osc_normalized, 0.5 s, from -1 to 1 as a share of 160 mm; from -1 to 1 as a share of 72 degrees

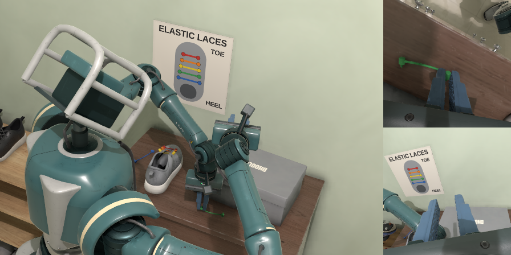R 436 -40 423, 60 79 -16, 80 -61 0, 24. L 430 89 28, 0 0 -100, -80 60 0, 8. Base. Camera -227 -954 1113, 42 73 -54, 89 -46 7

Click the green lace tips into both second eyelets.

[-0.018, -0.051, -0.008, 0.000, 0.000, 0.000, 0.56, 0.161, -0.124, 0.244, 0.000, 0.000, 0.000, 0.90, 0.000, 0.000, 0.000]
